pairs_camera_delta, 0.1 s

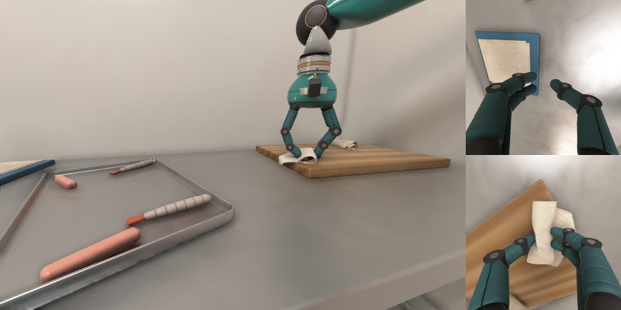R 156 -10 386, 1 98 21, -96 -5 28, 22, tips 0 -21 145, 12 19 146, -12 19 146. L -423 -20 203, -6 92 40, 29 40 -87, 21, tips 0 20 145, 12 -19 147, -12 -18 147. Base. Head -18 12. Camera 957, 0 -98 -21

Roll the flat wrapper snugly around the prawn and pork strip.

R: position x=+0 y=+1 z=+0 rotation rx=-0.5 ry=-15.5 rz=-3.8 grip=-4 thumb thumb_x=+0 thumb_y=+2 thumb_z=-1 index index_x=+0 index_y=-1 index_z=+0 middle middle_x=+0 middle_y=-1 middle_z=+0 | L: position x=+0 y=+0 z=+0 grip=+1 thumb thumb_x=+0 thumb_y=+0 thumb_z=+0 index index_x=+0 index_y=+0 index_z=+0 middle middle_x=+0 middle_y=+0 middle_z=+0 | base forward=+0 left=+0 turn_left=+0.0
